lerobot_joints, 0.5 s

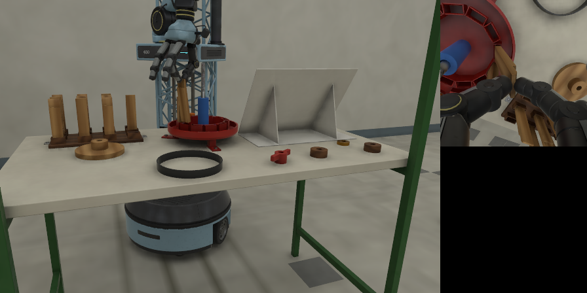R joints -68 40 -39 109 31 39 28, 580 383 978, 10 -3 -99, 96 -27 10, 1, tips 0 -14 175, 30 94 176, 0 10 177, -30 94 176. Torso joints 555. Base. Camera 1555 971 1063, -87 -40 -28, -42 91 2
{"j1.pos": -68.0, "j2.pos": 39.6, "j3.pos": -39.0, "j4.pos": 108.6, "j5.pos": 31.0, "j6.pos": 39.0, "j7.pos": 28.1, "grip.pos": 0, "thumb_x.pos": 0.0, "thumb_y.pos": -13.8, "thumb_z.pos": 174.7, "index_x.pos": 30.3, "index_y.pos": 94.2, "index_z.pos": 176.3, "middle_x.pos": 0.0, "middle_y.pos": 10.2, "middle_z.pos": 176.6, "ring_x.pos": -30.3, "ring_y.pos": 94.4, "ring_z.pos": 176.2, "t1.pos": 555.0, "forward.pos": 0.0, "left.pos": 0.0, "turn_left.pos": 0.0}

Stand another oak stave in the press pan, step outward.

{"j1.pos": -67.9, "j2.pos": 41.0, "j3.pos": -36.8, "j4.pos": 110.5, "j5.pos": 32.7, "j6.pos": 35.4, "j7.pos": 27.8, "grip.pos": 0, "thumb_x.pos": 0.0, "thumb_y.pos": -4.2, "thumb_z.pos": 170.8, "index_x.pos": 30.3, "index_y.pos": 94.1, "index_z.pos": 176.3, "middle_x.pos": 0.0, "middle_y.pos": -2.6, "middle_z.pos": 170.6, "ring_x.pos": -30.3, "ring_y.pos": 94.4, "ring_z.pos": 176.2, "t1.pos": 555.0, "forward.pos": 0.0, "left.pos": 0.0, "turn_left.pos": 0.0}
